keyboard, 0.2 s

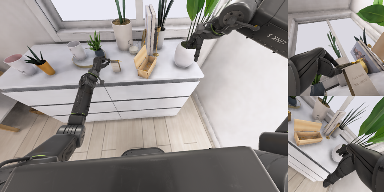R 215 249 403, 0 100 0, -7 0 100, 81, tips 13 -10 103, 18 89 104, 3 90 105, -11 90 102, -24 88 86. L -235 394 551, 52 31 80, 2 93 -37, 0, tips 13 -29 105, 14 -43 105, 5 -37 57, -8 -34 52, -18 -33 46. Camera 483, 0 83 56, 100 0 0

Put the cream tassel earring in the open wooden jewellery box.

L> r14 k2 j1
